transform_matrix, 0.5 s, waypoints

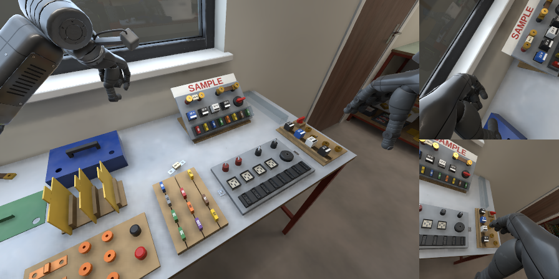R 396 -336 282, 0 0 -100, 100 0 0, 96, tips 15 -12 123, 21 106 124, 4 106 125, -13 107 122, -28 104 102. L 547 244 267, 1 9 -100, -100 1 0, 24, tips 16 -19 107, 17 -72 108, 6 -44 75, -10 -40 66, -21 -39 60. Base. Head 0 40. Camera 104 -1 510, 73 0 -68, 0 -100 0
right matrix: 0.001 1.000 -0.003 0.396 1.000 -0.001 0.003 -0.336 0.003 -0.003 -1.000 0.282; gripper: 0.096; thumb: 0.015 -0.012 0.123; index: 0.021 0.106 0.124; middle: 0.004 0.106 0.125; ring: -0.013 0.107 0.122; little: -0.028 0.104 0.102
left matrix: -0.010 -1.000 0.005 0.547 -0.996 0.011 0.091 0.244 -0.091 -0.004 -0.996 0.267; gripper: 0.024; thumb: 0.016 -0.019 0.107; index: 0.017 -0.072 0.108; middle: 0.006 -0.044 0.075; ring: -0.010 -0.040 0.066; little: -0.021 -0.039 0.060
base: 0.000 0.000 0.000
head: 0.000 0.697

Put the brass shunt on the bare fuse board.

right matrix: 0.000 1.000 -0.002 0.395 1.000 0.000 0.002 -0.335 0.002 -0.002 -1.000 0.282
left matrix: -0.010 -1.000 0.003 0.525 -0.995 0.011 0.100 0.359 -0.100 -0.002 -0.995 0.217; gripper: 0.017; thumb: 0.017 -0.025 0.106; index: 0.017 -0.067 0.107; middle: 0.006 -0.044 0.074
